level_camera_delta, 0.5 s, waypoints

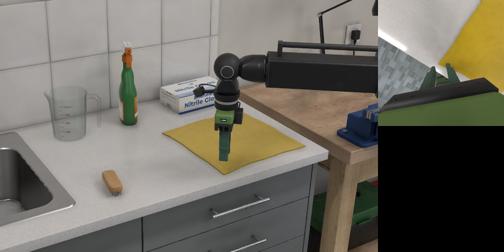R 114 799 1559, 1 100 5, 18 -5 98, 31. Camera 1777, 1 42 91, 100 -2 0

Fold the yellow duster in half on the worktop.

R500554500500500500500
